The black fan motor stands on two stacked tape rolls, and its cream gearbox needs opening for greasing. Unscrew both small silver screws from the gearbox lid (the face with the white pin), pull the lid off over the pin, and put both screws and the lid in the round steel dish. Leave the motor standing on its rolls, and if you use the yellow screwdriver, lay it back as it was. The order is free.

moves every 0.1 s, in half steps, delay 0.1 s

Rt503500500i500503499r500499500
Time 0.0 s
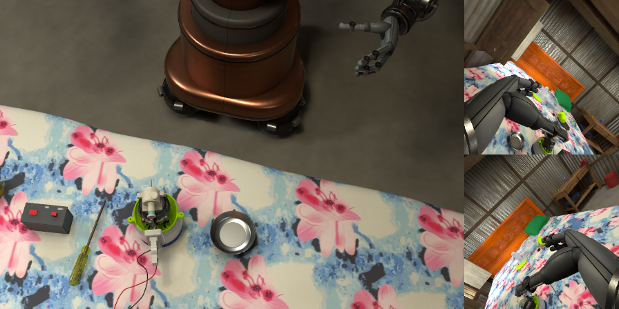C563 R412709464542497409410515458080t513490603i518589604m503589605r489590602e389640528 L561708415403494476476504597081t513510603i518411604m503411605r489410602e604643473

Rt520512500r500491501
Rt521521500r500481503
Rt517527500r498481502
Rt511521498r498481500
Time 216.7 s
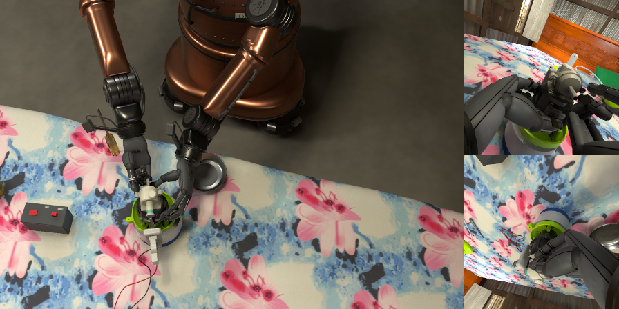C563 R451775369513500401518598503001t512529604i513550605m505536562r492534556e428729486 L461787366419526448446500584062t512496605i518424605m504418605r489426602e526739462

R500500500502500476500
R498500502504500476500
R498500502504500476500
R500500500502500474500
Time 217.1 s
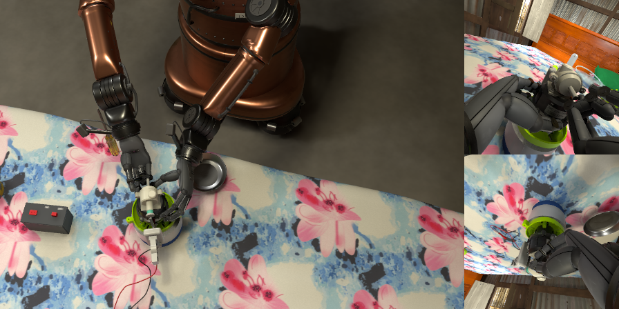C563 R451775369513501401536593505001t512529604i513550605m505536562r492534556e428732487 L461787366419526448446500584062t512496605i518424605m504418605r489426602e526739462

R500500500502500474500
R500500502503500484500
R500500502501500494500
hold
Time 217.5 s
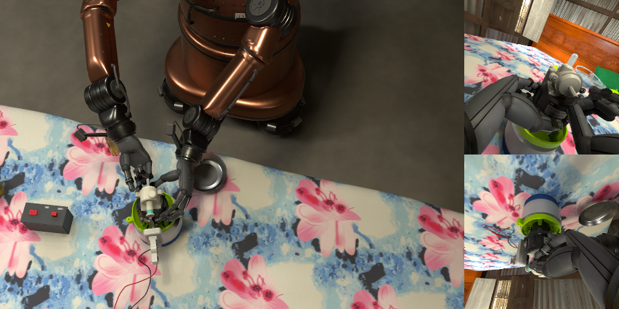C563 R451775369513500401550586507001t512529604i513550605m505536562r492534556e430736487 L461787366419526448446500584062t512496605i518424605m504418605r489426602e526739462

hold
R500498500
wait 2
Rt500502500i500497500
Rt500505500i500495500
Ri500495500
Rt500505500i500495500
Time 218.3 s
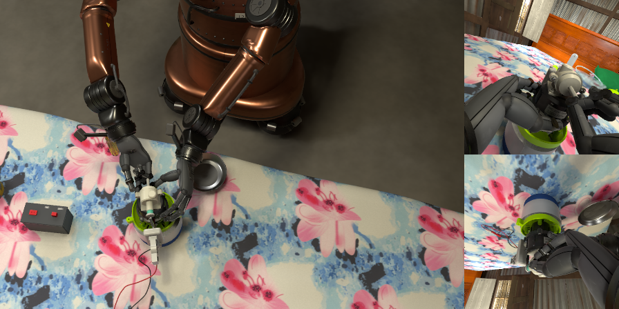C563 R451775369513500401550586507000t512531604i513548606m505536562r492534556e430736487 L461787366419526448446500584062t512496605i518424605m504418605r489426602e526739462

Ri500497499
Rt501504498i501494497m500500499r500500499
Rt501502499i501495498m500500498r500500497
Rt501506498i501495498m500500497
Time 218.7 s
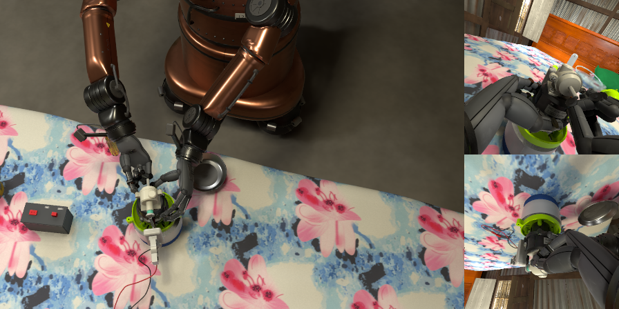C563 R451775369513501401550586507000t512534605i514543605m505536562r492534555e430736488 L461787366419526448446500584062t512496605i518424605m504418605r489426602e526739462

R500498500t500506499
Rt501508498i501495498r500501499
Rt501509498m500500498r500501498
Ri501494498
Rt501510497i501493498m500500498r500500498
Rt501510497m500500498r500500498
Rt501506498i500497499m500501498
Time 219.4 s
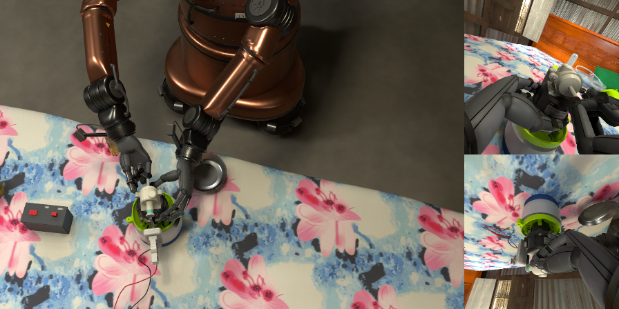C563 R451775369513500401550586507000t512534605i515542605m505536557r492535551e430736487 L461787366419526448446500584062t512496605i518424605m504418605r489426602e526739462

Rt501508498i500494498m500501500r500500501
R500498500500500504500t501511497i501491497m500500501
R500494504497498516500t502517493i503484493r500500501
R501492508497496528500t502513495i502488495
R501492508497492532500t504523489i505477488
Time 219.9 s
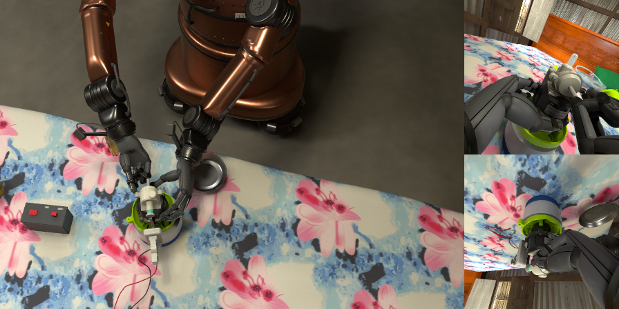C563 R451775369514501401545589507000t511536605i514543605m505537557r492535551e429735488 L461787366419526448446500584062t512496605i518424605m504418605r489426602e526739462

R501494508499488530500t503515494i503483493
R501498506501486528500t504519492i504481491
R499498506501484530500
R501498506501482530500t504509497i501492497
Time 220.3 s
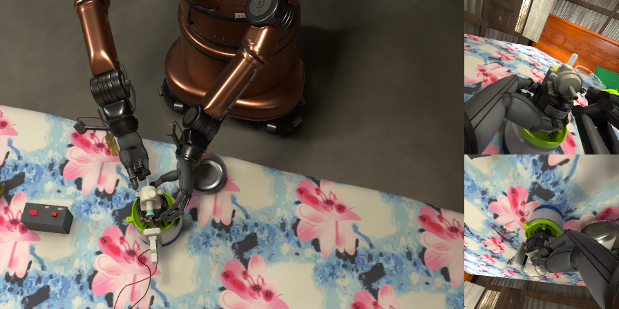C563 R451774371521503402523597508000t509537604i515541605m505537557r492535551e426730488 L461787366419526448446500584062t512496605i518424605m504418605r489426602e526739462

R498498504501482528500m500500501r500500501
R498498504502480528500t505510497i502491497
R499498506502480528500t504514495i502488495m500500501
R501498506501482528500t504512496i502489496
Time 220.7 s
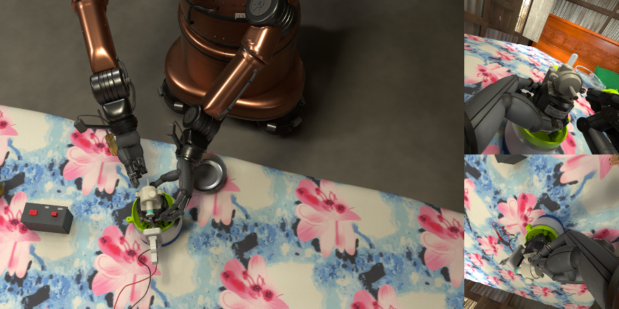C563 R451774372534509406499600510000t510536605i514542605m505537558r492535551e425727487 L461787366419526448446500584062t512496605i518424605m504418605r489426602e526739462

R500498504500484526500t503501500i498501500m500500502r500499501
Rm500500503r500499502
R500498500500498504500m500500503r500499503
Rt508530484i505472483m499500500r500500501 Lt503467494m500513500
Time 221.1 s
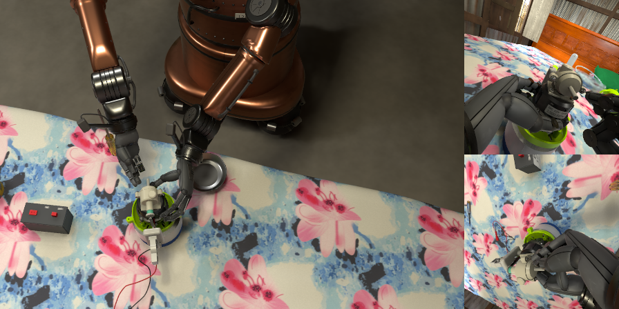C563 R451774373542516411481598509000t509536604i515542605m505537559r492534553e426724486 L461787366419526448446500584062t512496605i518424605m504418605r489426602e526739462

Rt509535479i507467478m500500497r500500498
Rt508530483i506472482m500500497
Rt508516491i502492495m500499499
Rt502488505i496525510m500499500r500500501
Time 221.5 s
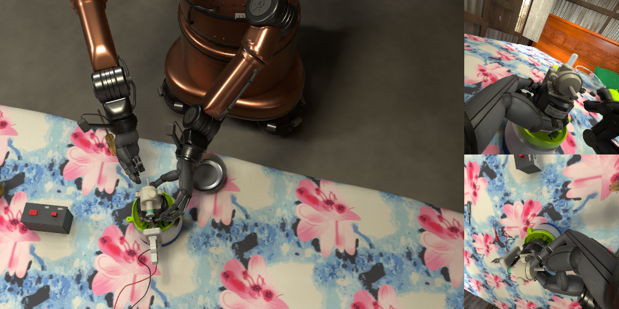C563 R451774373542516411481598509000t508548599i518524596m505538559r492534552e426724486 L461787366419526448446500584062t513496605i518424605m503418606r489426602e526739462

Rt501463508i493551513m500498502r500500502
Rt503447505i494561508m500499503r500500503
Rt506452502i497544502m500499503r500500503
Rt505468497i501521497
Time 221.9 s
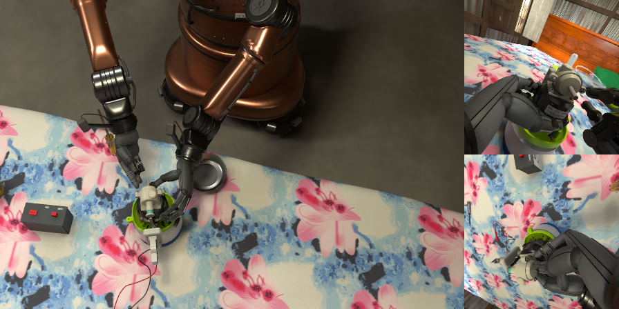C563 R451774373542516411481598509017t508521606i512564608m505537560r492534554e426724486 L461787366419526448446500584062t513496605i518424605m503418606r489426602e526739462

Ri501511497
hold
hold
hold
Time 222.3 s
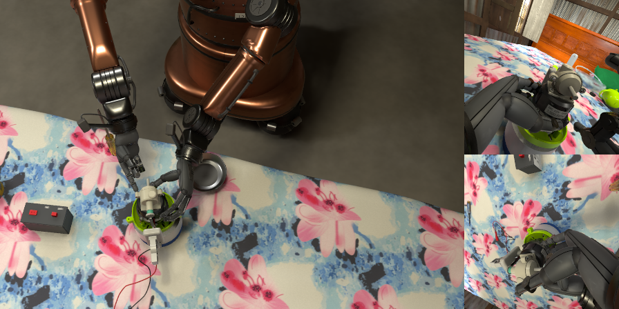C563 R451774373542516411481598509060t513490603i513588604m505536562r492534556e426724486 L461787366419526448446500584062t513496605i518424605m503418606r489426602e526739462

Rt500507501i500493501
Rt500511498i500489497
Rt500513494i500488494
Rt499513488i500487487
Rt500511488i501489489
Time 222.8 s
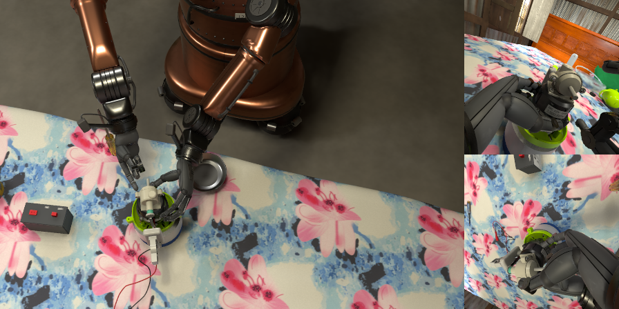C563 R451774373542516411481598509044t513500602i513577602m505536562r492534556e426724486 L461787366419526448446500584062t513496605i518424605m503418606r489426602e526739462

Rt501511492i501490493
Rt501511496i501491498
Rt501510499i501488500
Rt501510499i501488500
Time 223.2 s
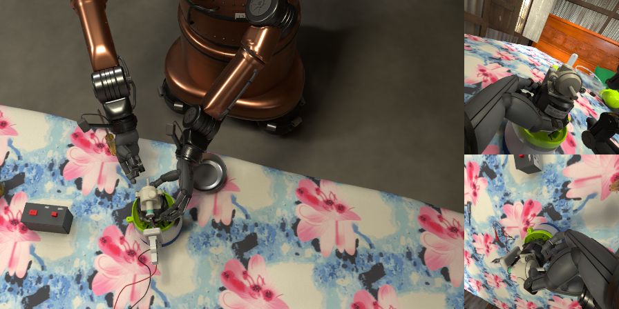C563 R451774373542516411481598509023t514514591i514564591m505536562r492534556e426724486 L461787366419526448446500584062t513496605i518424605m503418606r489426602e526739462

Rt501507500i501495500
Ri500496500
Rt500504500i500498500
Rt499496499i500497499r500500499
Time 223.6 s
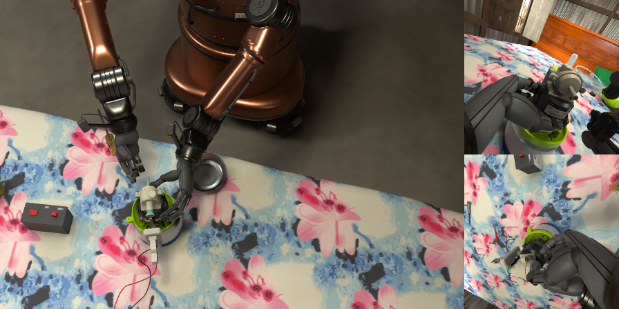C563 R451774373542516411481598509009t515524591i515554592m505536562r492534556e426724486 L461787366419526448446500584062t513496605i518424605m503418606r489426602e526739462

Rt499495500i500499500r500501500
Rt500499500i500499500r500501500
Rt500503499i500497499m500500499r500500499
Rt501507498i501495497m500500497r500500497
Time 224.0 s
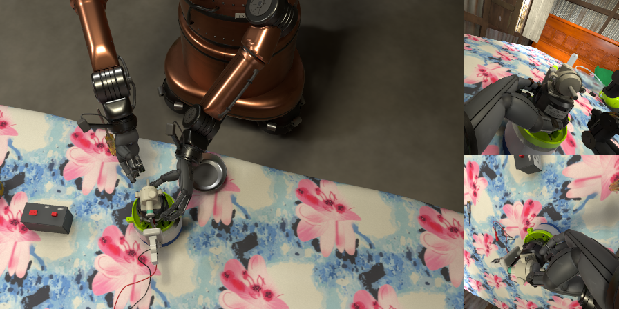C563 R451774373542516411481598509011t514521590i515553592m505536562r492534555e426724486 L461787366419526448446500584062t513496605i518424605m503418606r489426602e526739462

Rt500504500i500500501m500500501r500499500
Rt500501500i500499500m500500501
Rt500498501i500502501
Rt500499501i500501500
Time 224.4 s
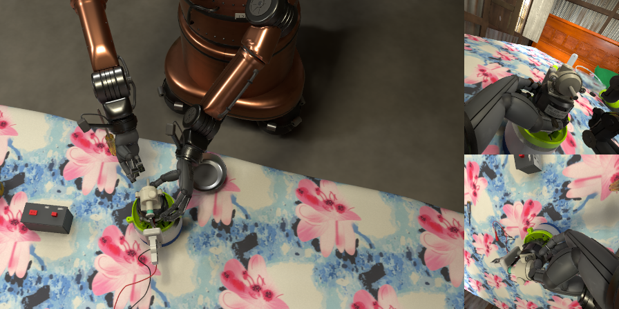C563 R451774373542516411481598509005t514526590i515551591m505536562r492533555e426724486 L461787366419526448446500584062t513496605i518424605m503418606r489426602e526739462

Rt500501501
hold
R500500498500500498500t500501500i500499500
R503502492501500490500t500503499i500497499r500501499
R505504486502500482500t500501500i500499500r500501500
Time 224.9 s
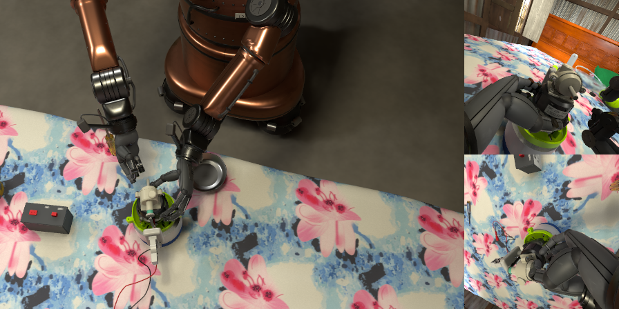C563 R451774373542516411482598509004t515527591i515551591m505536562r492533555e426724486 L461787366419526448446500584062t513496605i518424605m503418606r489426602e526739462

R505504484502502482500t500501500
R505502486503502486500r500500501
R503502490501500488500
R503502492501500490500
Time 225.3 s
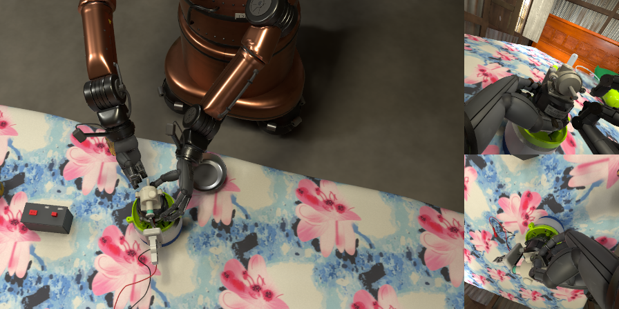C563 R453775369543512411495599511003t515528591i515551591m505536562r492534555e432728483 L461787366419526448446500584062t513496605i518424605m503418606r489426602e526739462

R501502492501500494500
R503502494500500496500
hold
hold
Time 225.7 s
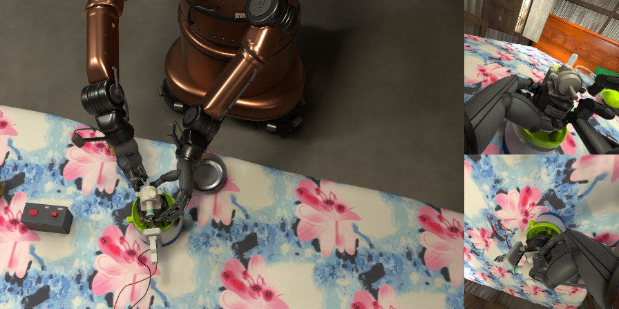C563 R453775368544510411500599512003t515528591i515551591m505536562r492534555e438729481 L461787366419526448446500584062t513496605i518424605m503418606r489426602e526739462

hold
R500498498
R500498496
R502498496
R499498494502500500500
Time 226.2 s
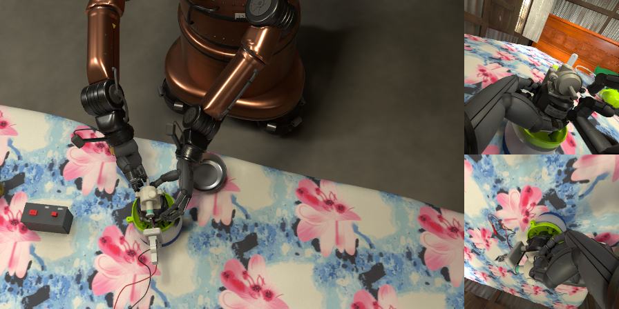C563 R453775367544510411500599511003t515528591i515551591m505536562r492534555e439728481 L461787366419526448446500584062t513496605i518424605m503418606r489426602e526739462

hold
hold
hold
hold
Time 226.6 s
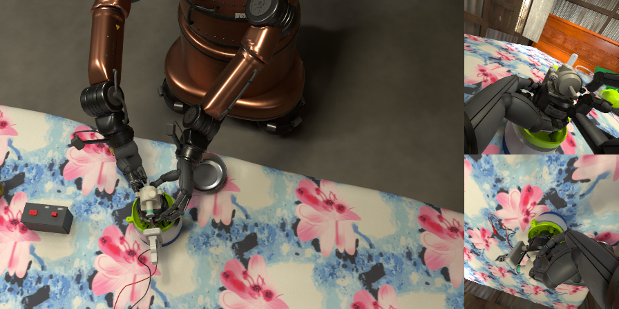C563 R453775366544511411500599512003t515528591i515551591m505536562r492534555e443727479 L461787366419526448446500584062t513496605i518424605m503418606r489426602e526739462

Rt500502500i500498500
Rt500505500i500495500
hold
Rt500504500i501495500
Rt500503500i500499500
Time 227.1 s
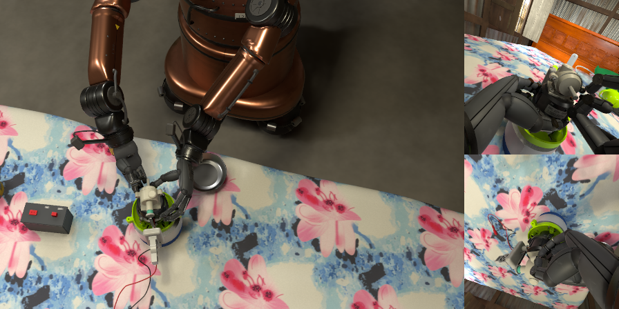C563 R453775366544511411500599512000t515532591i515547592m505536562r492534555e443727479 L461787366419526448446500584062t513496605i518424605m503418606r489426602e526739462

Rt500499499i500499499
R500498500t500502498i500497498m500500499r500500499
Rt501504497i501494497m500500497r500500497
Rt501505497i501493496
Rt501506497m500500497
Rm500500497r500500498
Rr500500498
Rm500500497r500500498
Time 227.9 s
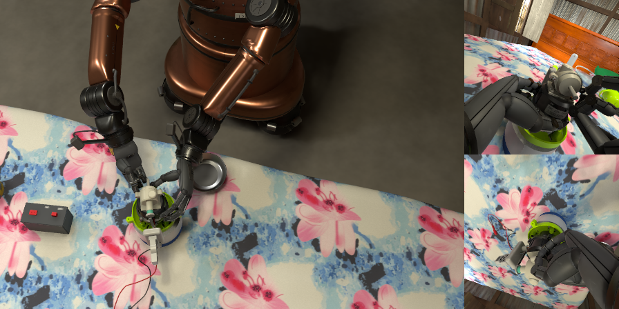C563 R453775366544511411500599512000t514532590i515547592m505536557r492534552e443727479 L461787366419526448446500584062t513496605i518424605m503418606r489426602e526739462

Rr500500498
hold
Rm500500498r500500498
hold
hold
R500496500m500501499r500501499
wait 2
R500496500497500516500
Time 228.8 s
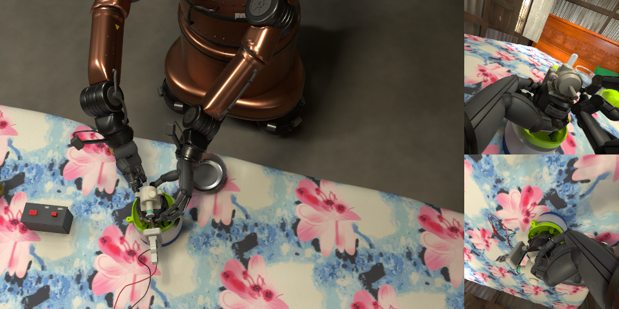C563 R453775366544511411500599512000t514533590i515547592m505537553r492535548e443727479 L461787366419526448446500584062t513496605i518424605m503418606r489426602e526739462

R500496500495500531500r500501499
R500496500495500537500
R502494500495500537500
R502494500495500537500
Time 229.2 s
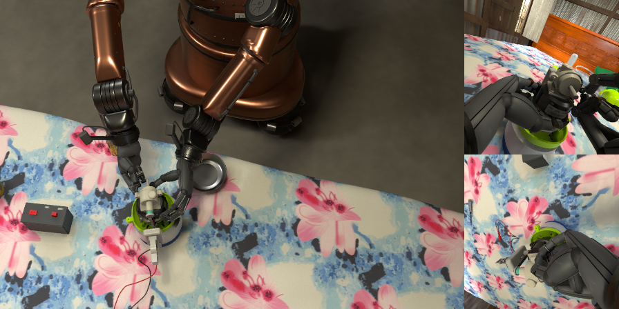C563 R453775366541518410477597509000t515533590i515547592m505537553r492536547e438726480 L461787366419526448446500584062t513496605i518424605m503418606r489426602e525739462

R500496500495500537500 L500498502500500500500
R502496500495500537500i501493497
R504498502495500535500i501495498 L500500500
R500498500501500490500
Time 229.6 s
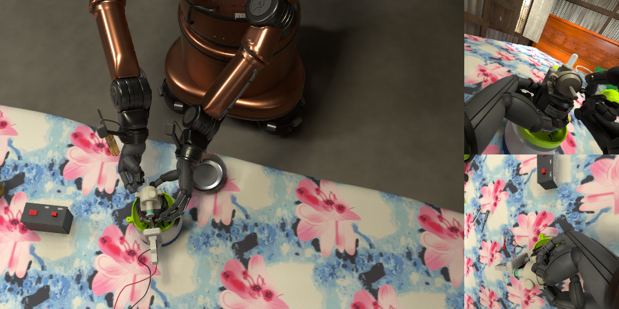C563 R452775366535524409452587505000t515535589i516544591m505537553r492536547e437721479 L461787366419526448446500584062t514496605i518424605m503418606r489426602e526738462

hold
Ri501495498
L498500502t498467491i500527496m500518498r500507500
L498500502
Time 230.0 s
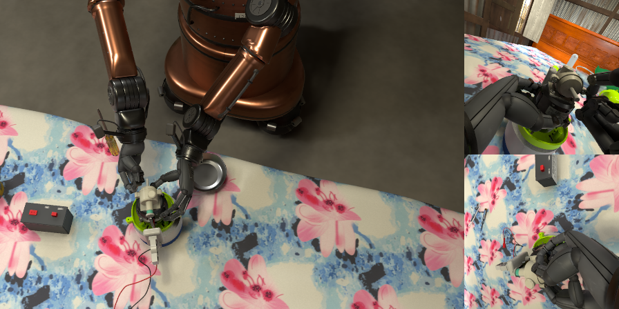C563 R452775366537523410458591506000t515535589i516543591m505537553r492536547e437721480 L461787366419526448446500584056t516492605i518426605m503420606r489426602e526739462

R500498502t500504498
R499496508500502498500 Lt497466491m501517498r500505499
R497492514502504496500
R497488516505506491500t500505498 Lt496464491i499525496m501515499
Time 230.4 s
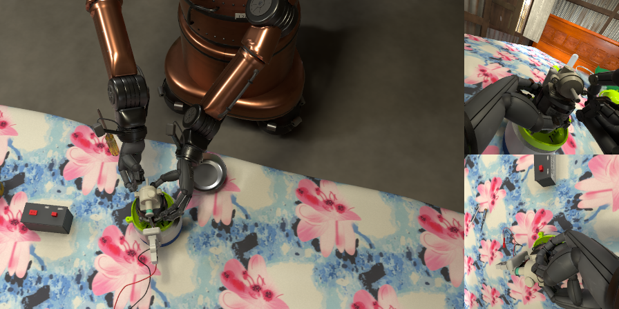C563 R452774367536522409459591506000t515535589i516543591m505537553r492536547e436720480 L461787366419526448446500584056t516493605i518427606m503422606r489432602e526738462

R501482512507510485500
R505476508506514481500i501495497
R507472507508518477500
R507470505510518477500 Lt495464491m501515498r501503500
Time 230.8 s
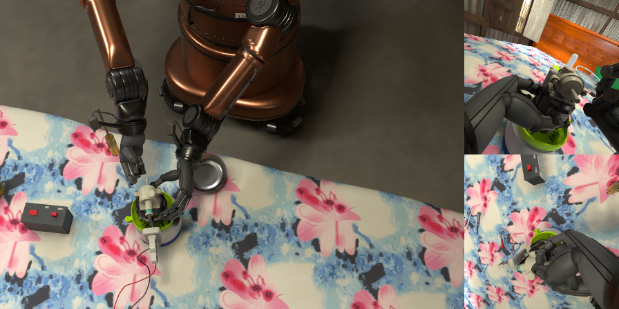C563 R452770370530523408471595514000t515535589i517543591m505537553r492536547e432717481 L461787366419526448446499584056t516493605i517427606m503422606r489432602e526738462

R507470505510518477500
R507470505508518475500
R504474504508516479500i499495497 Lt494464490i500524496
R502486502505508490500
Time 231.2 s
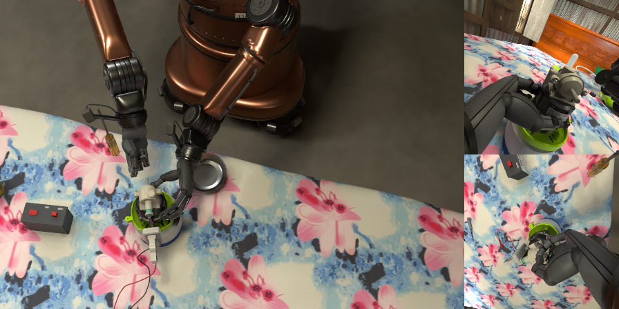C563 R453764371521525406491597524000t515535589i518543591m505537553r492536547e431713481 L461787366419526448446499584056t515493605i517427606m503422606r490432602e526738462

hold
Rt501505498
R500500502500500500500 Lt493464490i500524496
hold
hold
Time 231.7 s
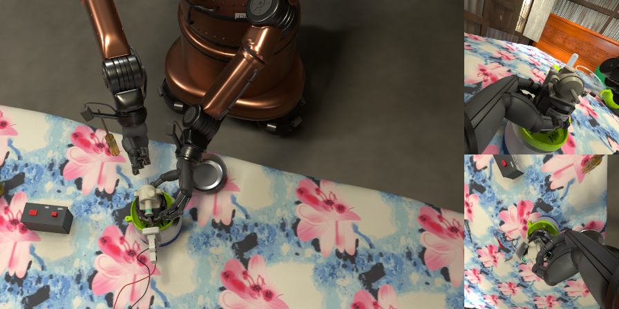C563 R454763371520526406494597525000t514535589i516543591m505537553r492536547e431712481 L461787366419526448446499584056t515493604i518428605m503422606r490432602e526738462

Rt502505498i501497499
Rt513510499i499504503m500498506r500499502
Rt528520496i497537510m499504532r500496520
Rt534531488i503566498m498538552r497517547 Lt492463490
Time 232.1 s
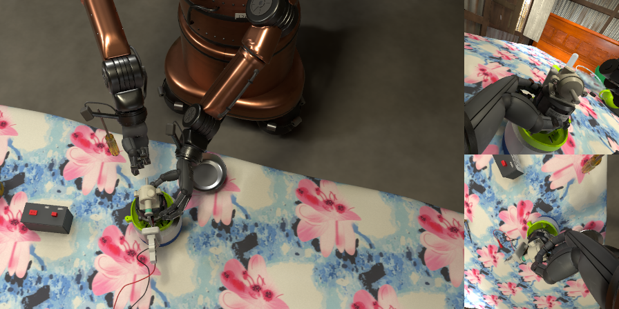C563 R454763371520526406494597525000t520538591i516547594m505536556r492535548e431712481 L461787366419526448446499584056t515494604i518428605m504422606r490432602e526738462

Rt526536479i506563490m499586532r494562548
Rt509536474i507542481m499589502r493589515
Rt498525480i505517487
Rt493513489i503503497m499513491r500527488
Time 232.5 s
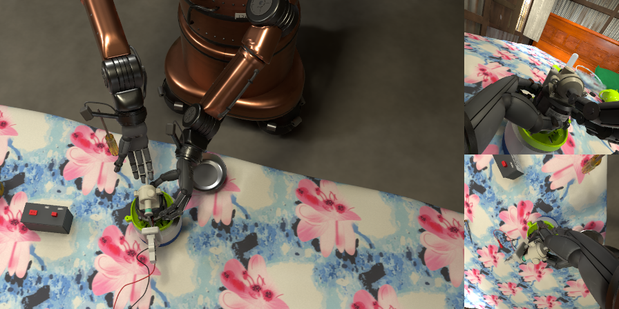C563 R454763371520526406494597525024t555580567i520615587m504618596r485602597e431712481 L461787366419526448446498584056t514494604i518428605m504422606r490432602e526738462

Rt495501501i502495505m500489507
Rt495493509i502486512m500444516r502468515
Rt491486515i502483512m501416488r504428501
Rt483482514i502482511m501426455r505421466 Lt491463490i500523496
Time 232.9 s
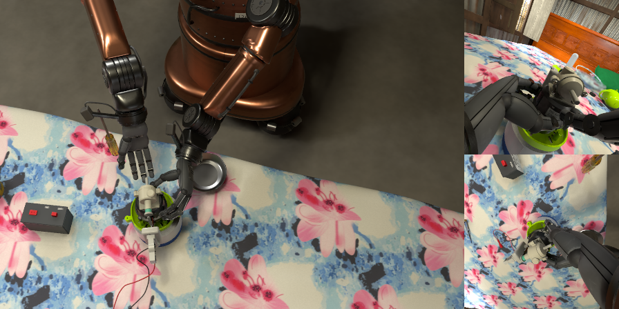C563 R454763371520526406494597526005t546583568i523609592m504592605r487599598e431712481 L461787366419526448446498584056t514494604i518428605m504422606r490432602e526738462

Rt484486509m501460452r505447452
Rt489494502i500492504r502484459
Rt495497501
Rt499498501m500501495r500501494
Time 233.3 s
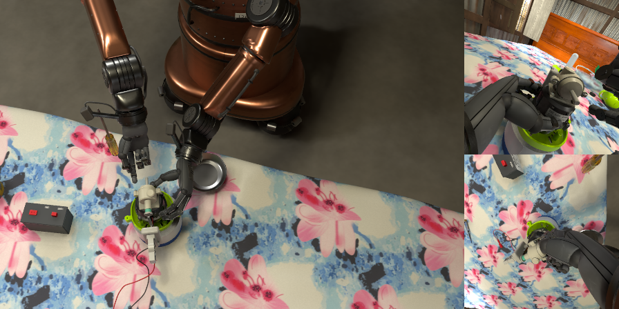C563 R454763371520526406494597525000t529568579i524593601m505533558r492531553e431712481 L461787366419526448446498584056t514494604i518428605m504422606r490432602e526738462

Rr500501498 L500500500500500500500
Rt500498500
Rt499499500m500500499
hold
L500500500500500500500
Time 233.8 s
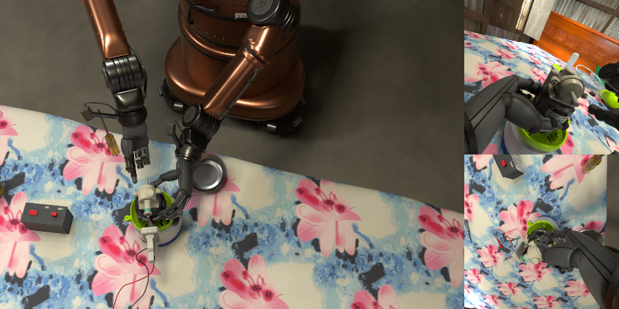C563 R454763371520526406494597525000t528566579i524592602m505534554r492532550e431712481 L460786366418526448446497584056t512494604i518428605m504422606r490432602e526738462

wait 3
Lt496468493i500519497m501512498
Lt497486499i500508500m500505500r500501500
Lt500501500i500499500m500499500r500499500
Lt500503500i500497500m500497500r500497500
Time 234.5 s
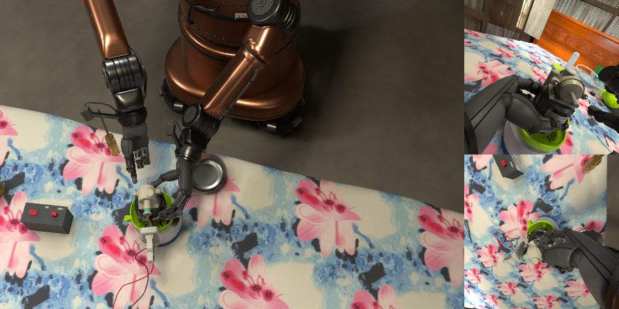C563 R454763371520526406494597525000t527566579i524592602m505534554r492532550e431712481 L460786366418526448446495584056t511494604i518428605m504422606r490432602e526737462

R500498500 Lt499504499i500495500m500495500r500495500
Lt499516499i500487500m500489500r500486500
Lt499516498i500489500m500491500r500487500
Lt499513498r500489500
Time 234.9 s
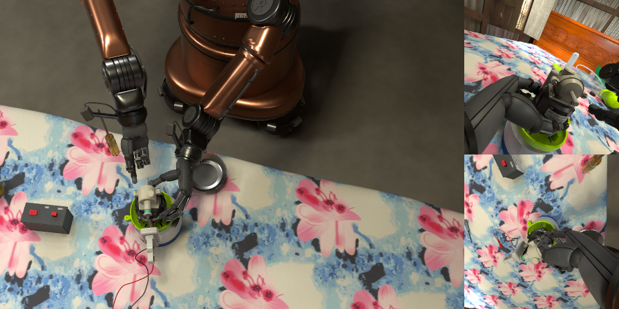C563 R454762371520526406494597525000t527566579i524592602m505534554r492532550e431712481 L460787366418526448446496584068t513500604i518421606m504416606r490426602e526738462

Lt500501500m500502499
Lt501497501m500504499r500497500
Lt501496502
L502496500495506494500t501497501
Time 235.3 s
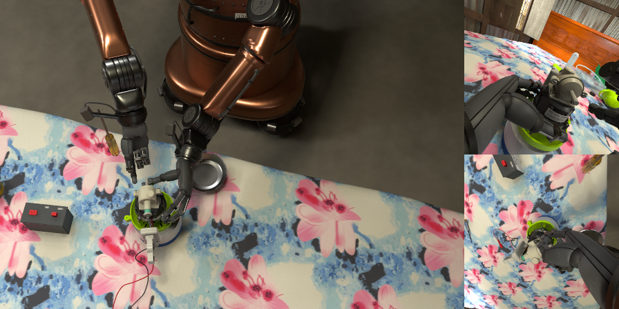C563 R454762371520526406494597525000t527566579i524592602m505534554r492532550e431712481 L460787366418526448446497584081t512510603i518414605m504413605r489415602e526738462

L506496497495512490500t500498501
L506494495499516490500
L504488496501516492500
L504486496503516492500
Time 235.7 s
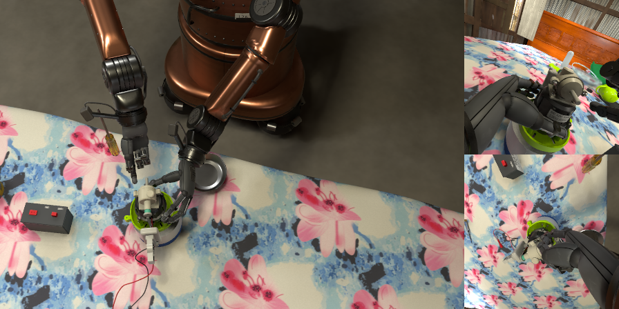C563 R454762371520526406494597525000t527566579i524592602m505534554r492532550e431712481 L461786365416529454452501588080t513507604i518414605m504415605r489414602e528736461

L504488496503516492500
L504494498502512496500
L502496498
L500498500
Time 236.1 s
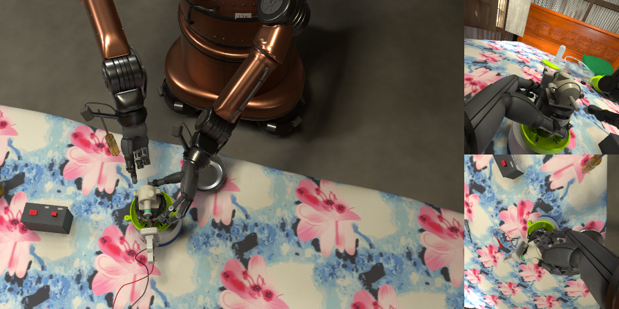C563 R454762371520526406494597525000t527566579i524592602m505534554r492532550e431712481 L462784365413534464462502593079t513507604i518414605m504415605r489414602e532733458

hold
hold
hold
L494496499
L490496497
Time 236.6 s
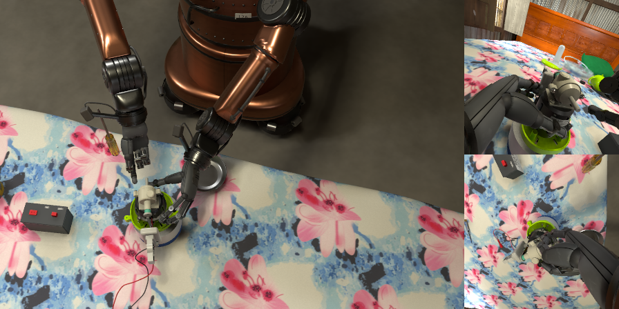C563 R454762371520526406494597525000t527566579i524592602m505534554r492532550e431712481 L462784365413534465463501593079t513507604i518414605m504415605r489414602e532733458

L488496497502500502500
L490496495
hold
L498498500
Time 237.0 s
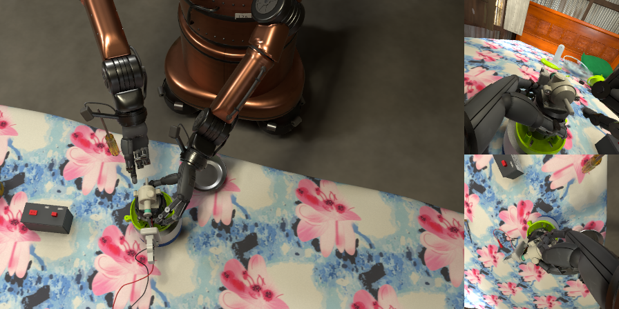C563 R454762371520526406494597525000t527566579i524592602m505534554r492532550e431712481 L459783364413534465463500593079t513507604i518414605m504415605r489414602e528735460

hold
hold
Lt500495500i499504500m500506500r500504500
hold
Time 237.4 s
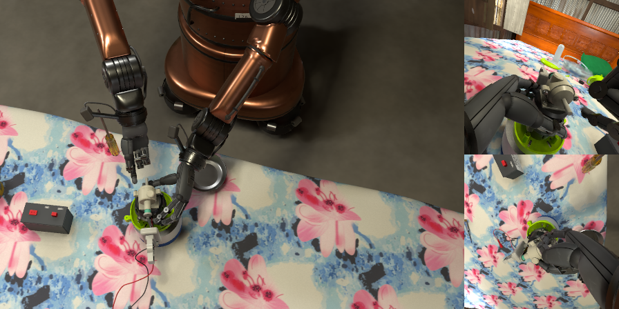C563 R454762371520526406494597525000t527566579i524592602m505534554r492532550e431712481 L459783364413534465463500593079t513506604i518414605m504415605r489414602e528735460

Li500504500m500506501r500504500
Lt500497500i500504500m500506501r500504500
Lt500496500i500504500m500505500r500504500
Lt500496500i500504500m500505500r500504500
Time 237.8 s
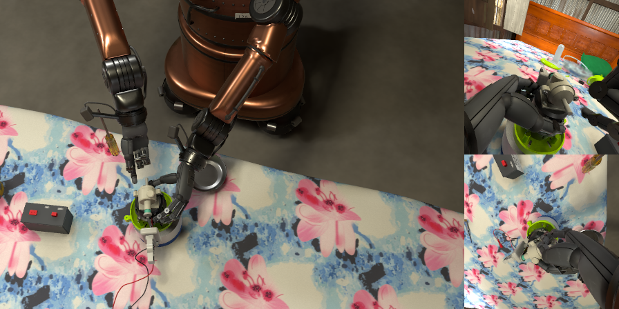C563 R454762371520526406494597525000t527566579i524592602m505534554r492532550e431712481 L459783364413534465463500593066t513501605i518421606m504423606r490420602e528735460

Lt500496500i500504500m500505500r500504500
Lt500501500i500504500m500505500r500504500
Li500504500m499500500r500499500
Li500504500r500499500
Li500504500m500499500
Li500499500
Lt500487501i500506500m500504500r500501500
Lt501473499i500513499m500508499r500503500
Lt502464495i500520498m500511498r500505500
